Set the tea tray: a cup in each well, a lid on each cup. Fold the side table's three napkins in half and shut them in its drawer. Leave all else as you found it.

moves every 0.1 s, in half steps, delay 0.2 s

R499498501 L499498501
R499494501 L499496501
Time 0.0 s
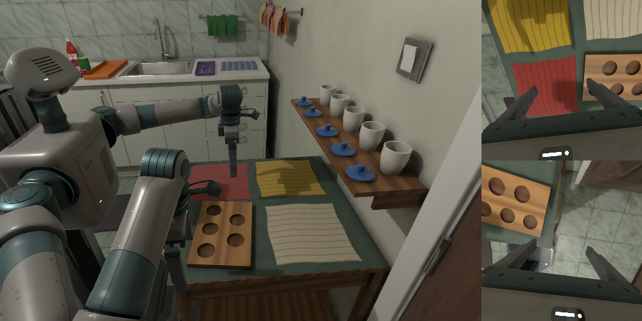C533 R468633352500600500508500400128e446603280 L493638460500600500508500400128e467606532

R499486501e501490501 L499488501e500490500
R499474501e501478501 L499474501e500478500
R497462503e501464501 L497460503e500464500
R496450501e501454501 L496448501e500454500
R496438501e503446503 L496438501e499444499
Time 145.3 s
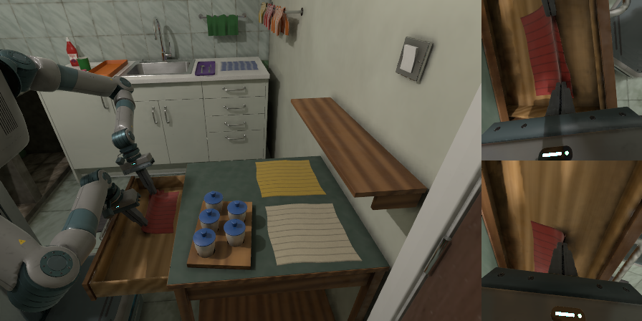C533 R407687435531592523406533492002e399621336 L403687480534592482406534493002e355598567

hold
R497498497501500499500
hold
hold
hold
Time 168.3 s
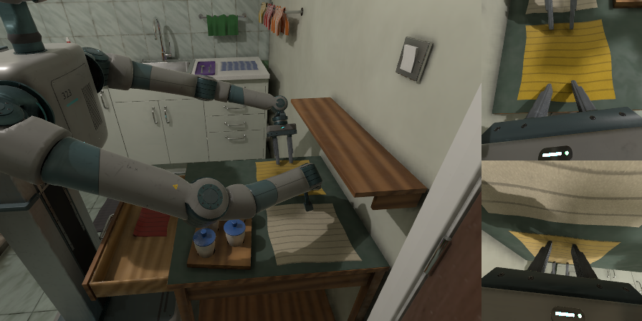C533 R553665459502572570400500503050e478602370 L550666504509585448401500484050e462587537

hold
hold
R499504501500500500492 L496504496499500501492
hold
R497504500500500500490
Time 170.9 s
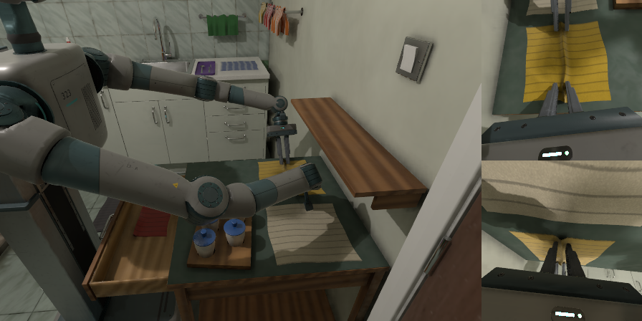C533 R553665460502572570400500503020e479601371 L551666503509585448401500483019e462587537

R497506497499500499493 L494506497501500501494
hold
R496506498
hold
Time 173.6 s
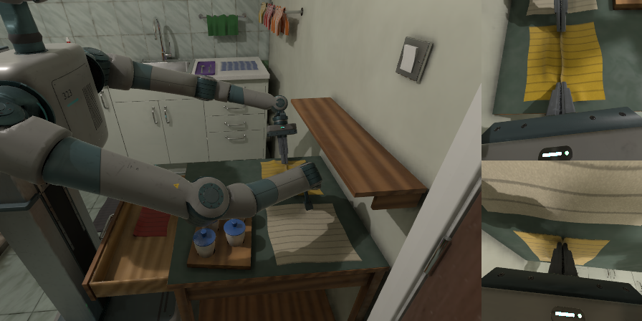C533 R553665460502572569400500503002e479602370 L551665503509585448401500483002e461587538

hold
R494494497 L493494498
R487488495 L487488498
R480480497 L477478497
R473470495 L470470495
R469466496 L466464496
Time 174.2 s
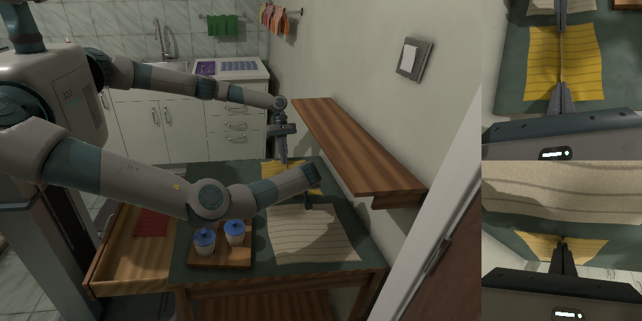C533 R552664460503572569400500503002e478602368 L549664503509585448401500483002e459587541

R469466496 L463464496
R469464496 L465462495
R469460496 L465460495
R469456496 L466454494
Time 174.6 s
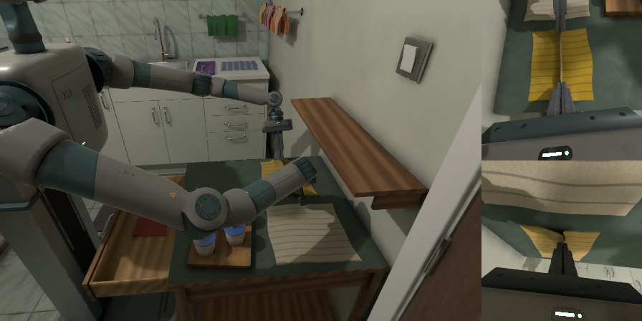C533 R547659460503572569400500504002e478603360 L544659503509585448401501483002e454585549

R466450496 L466448494
R466446496 L466446494
R465444495 L466444494e485472528
R468444495 L468444492
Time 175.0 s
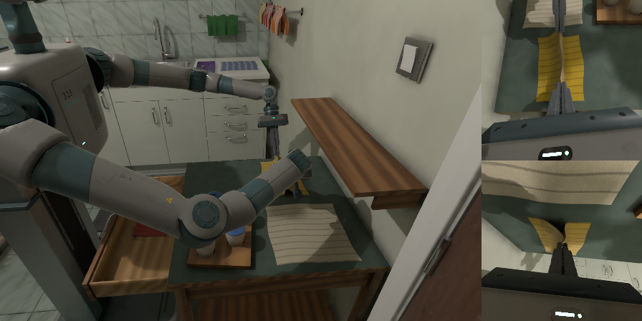C533 R542652459503572569400500504002e478602354 L539651502509585448401501483002e449582556

R468444495 L468444495
R465444495 L466446496
R461446493 L460448496
R452448493 L453450495
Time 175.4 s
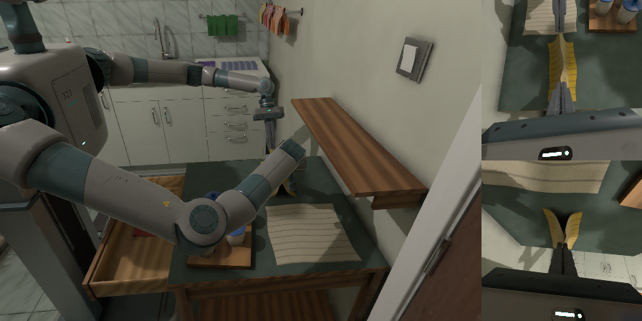C533 R537643459503572569400500504002e478600348 L533642502509585448401501483002e445577561

R444454493 L445454494
R436462494 L436462494
R431472494 L431472494
R425480494 L427480493
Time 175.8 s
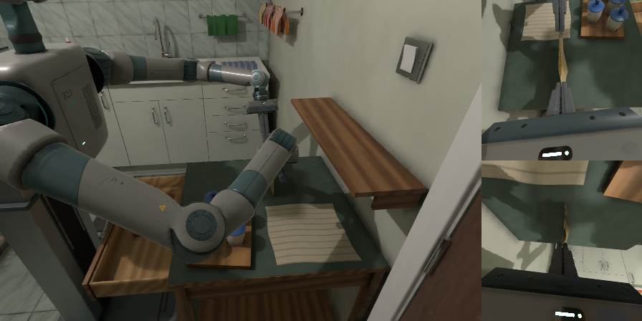C533 R528635458503572569400501504002e478598342 L525635501510585448401501483002e439574567

R422486494 L422486491e457486533
R422490494 L420488491
R420492494 L417488491
R421492493 L420488491
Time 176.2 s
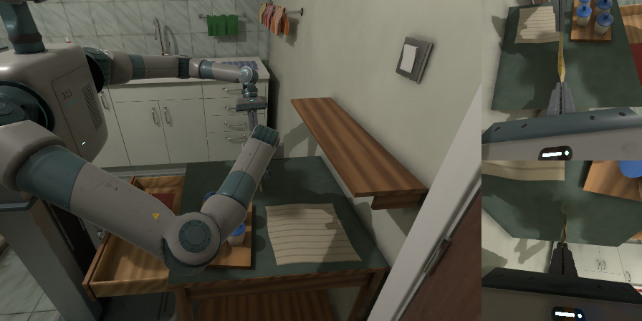C533 R516632458503572569400501504002e476599336 L513632500510585448401501483002e431572574

R424490493 L424488493
R434490491 L435488493
R449492493 L449492493
R465494495 L465494495
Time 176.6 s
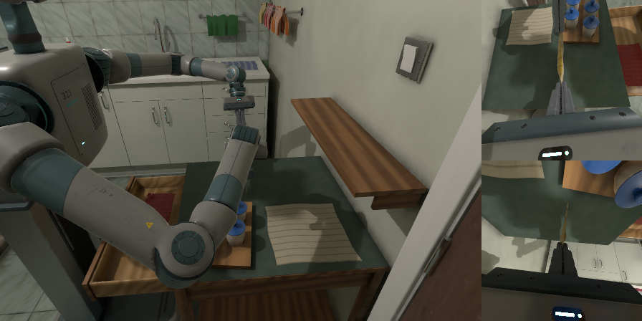C533 R504631457503572569400500504002e473601332 L500631499510585448401501483002e422570579

hold
hold
hold
hold
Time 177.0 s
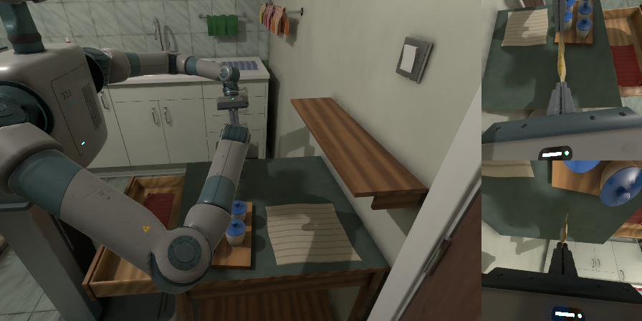C533 R500631456502572569400500503002e472602331 L496630499509585448401500483002e419569581

hold
hold
hold
hold
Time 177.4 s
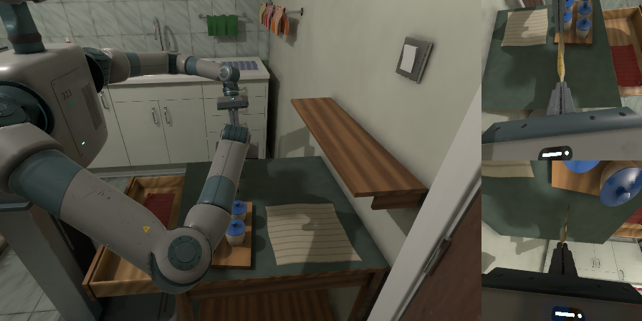C533 R500631456502572569400500503002e472602331 L496630499509585448401500483002e419569581

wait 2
B496500500
B485500500
B472500500
B460500500
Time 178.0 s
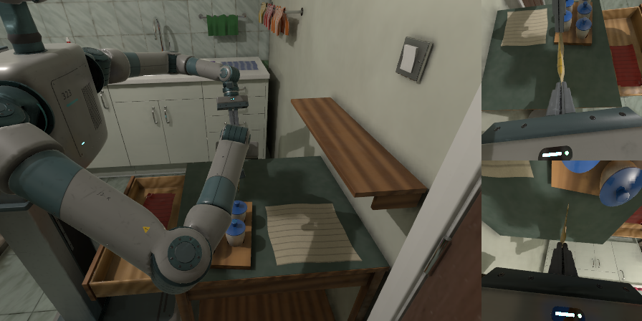C533 R498631456502572569400500503002e470602331 L495631499509585448401500483002e416569580

B450500500
L496496498500500500500 B442500500
B437500500
B436500500
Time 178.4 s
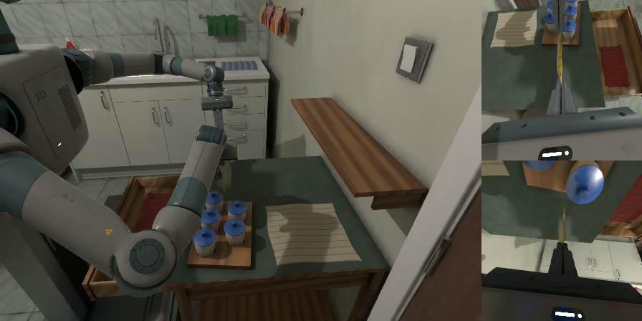C533 R477630455502572569400500503002e450602329 L473630497509585448401500483002e396569579

B437500500
B442500500
L500500497 B449500500
B458500500
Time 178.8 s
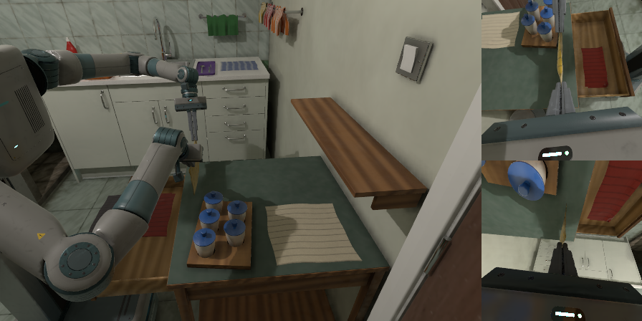C533 R450630453503572569400500503002e423602327 L447630495509585448401500483002e370570577

B469500500
B483500500
hold
hold
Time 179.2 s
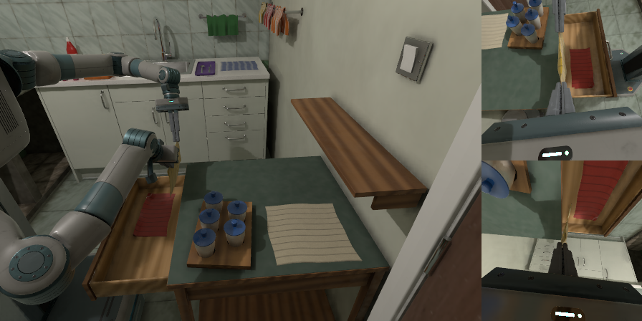C533 R436630452503572569400500503002e410602326 L433630494509585448401500483002e357570576

hold
hold
hold
hold
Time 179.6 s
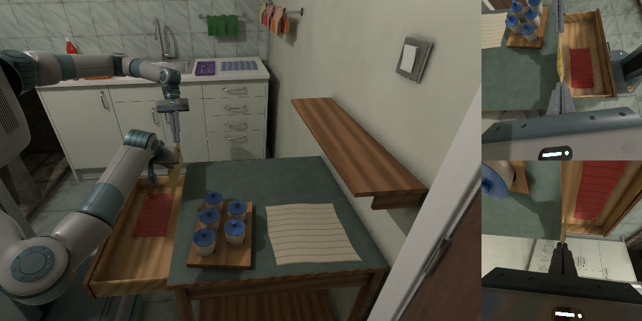C533 R438631452502572569400500503002e410602326 L434631494508585448401500483002e357570576

hold
hold
hold
hold
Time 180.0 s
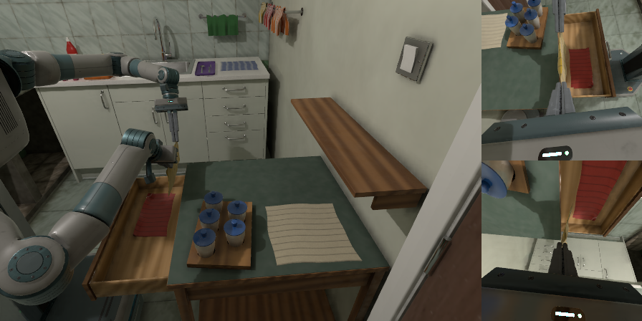C533 R437631452502572569400500503002e410602326 L434630494509585448401500483002e356570576

hold
hold
hold
hold
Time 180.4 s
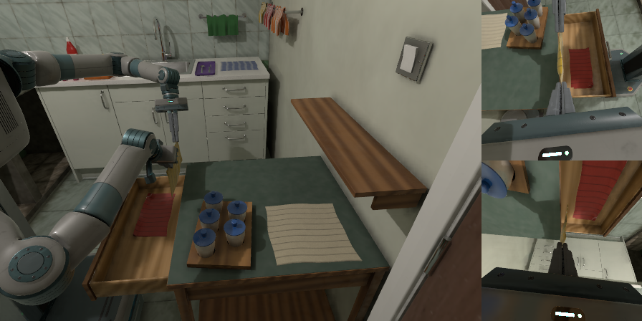C533 R437630452502572569400500503002e410602326 L434630494509585448401500483002e356570576

hold
hold
hold
hold
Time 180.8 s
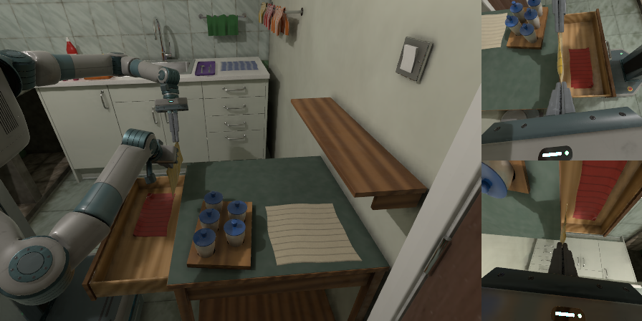C533 R437631452502572569400500503002e410602326 L434630494509585448401500483002e356570576

hold
hold
hold
hold
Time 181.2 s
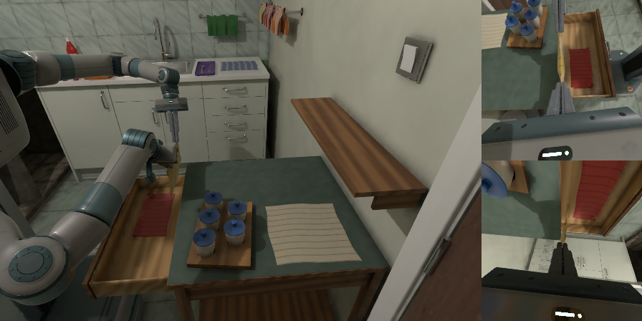C533 R437631452502572569400500503002e410602326 L434630494509585448401500483002e356570576

hold
hold
hold
R499498496 L499498496
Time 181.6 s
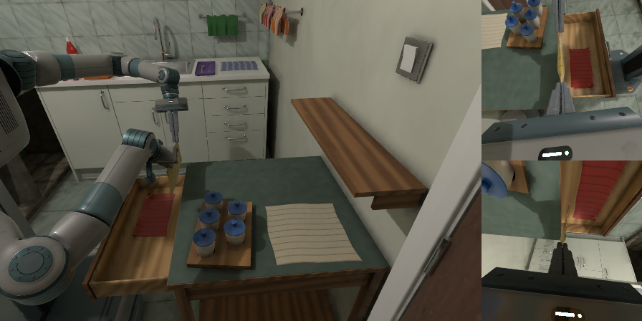C533 R437631452502572569400500503002e410602326 L434630494509585448401500483002e356570576

R497502489 L497502489
R498506477500500497500 L498508477500500497500
R495514460500500494500 L497516462500500494500
R494520448502500493500 L497522448502500493500
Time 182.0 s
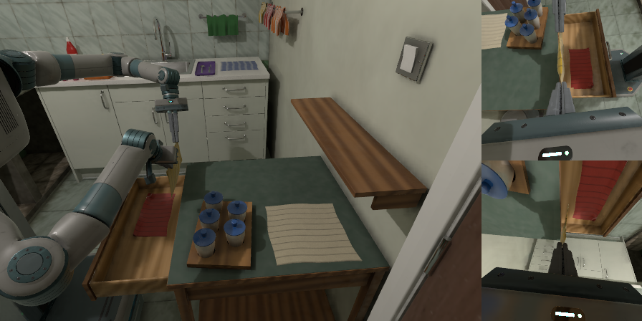C533 R437631451503572569400500503002e409602325 L434631493509585448401500484002e357570576

R491526439502500493500 L497528436500500492500
R494532436500500492500 L497532433500500492500
R493540443500500492500 L497542442500500492500
R495550455500500489500 L498550452500500489500
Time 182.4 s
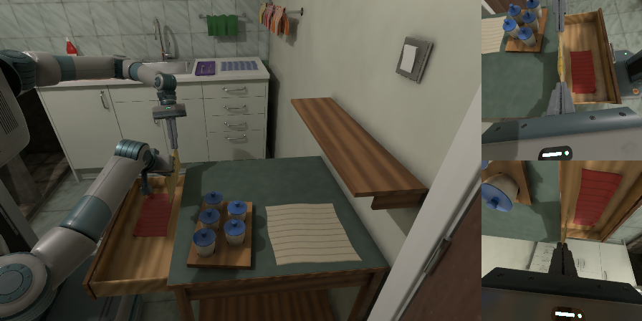C533 R436635441506572570400505504002e404604316 L433636484512585448401504484002e360573574

R496558470502500490500 L497560467500500489500
R499564482502500490500 L498566483500500489500
R499566490502500490500 L497566494502500490500
R499568493502500490500 L499566499502500490500e493526496
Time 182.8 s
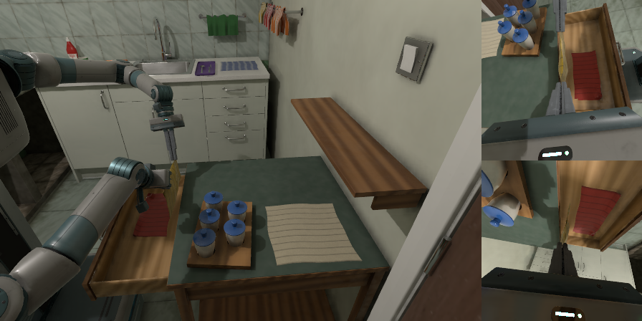C533 R436645435510571570401510503002e398608310 L433645478517584448402510484002e361579572

R497568494500500489500 L494566500502500490500e492524497
R496566496499500490500 L492562500502500490500
R489554497500500492500 L486554500500500492500
R482542498502500493500 L480542500500498492500
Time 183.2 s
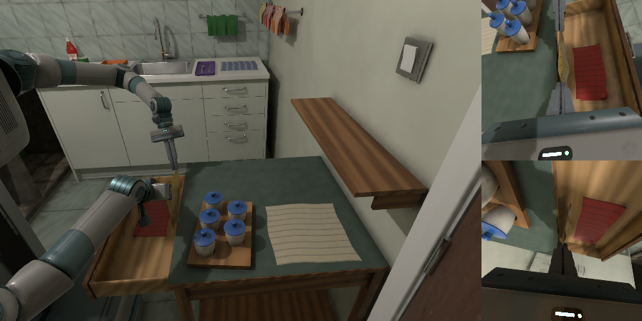C533 R436656435513570570401516503002e393614309 L433657478521583449402515484002e360583571

R473534498502500493500 L475532499
R469526496 L469524496500500494500
R463522496500500494500 L466520496500500494500
R463518496 L462518495
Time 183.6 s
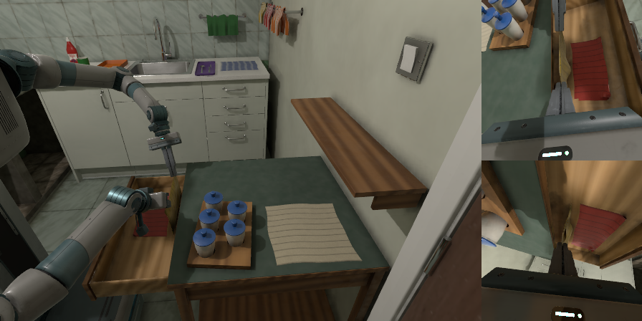C533 R433663434516569571402519503002e388618309 L429663478525582449403519483002e356586572

R462518498499500496500 L462516495502500496500
R463516496 L462516495502500496500
R463516496502500496500 L462516495
R463516496502500496500 L463518496500500497500
